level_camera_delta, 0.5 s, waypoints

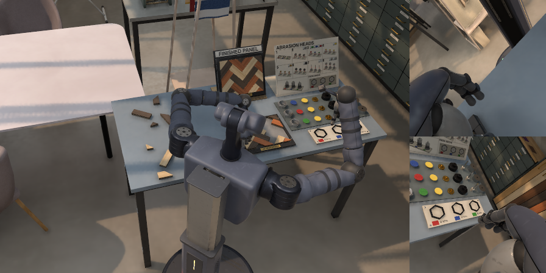R 637 1170 1289, 0 100 0, 52 0 85, 96, tips 15 -12 123, 21 106 124, 4 106 125, -13 107 122, -28 104 102. L 244 1470 1377, 1 100 1, -6 -1 100, 47, tips 15 -15 124, 24 -78 125, 6 -78 125, -10 -40 66, -21 -39 59. Base. Camera 1530, 3 72 69, 100 -5 0

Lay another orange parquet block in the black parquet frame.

R500500500500500500500t500500500 L357501450499565501500t500500500i500500500r500500500l500500500 B500500500
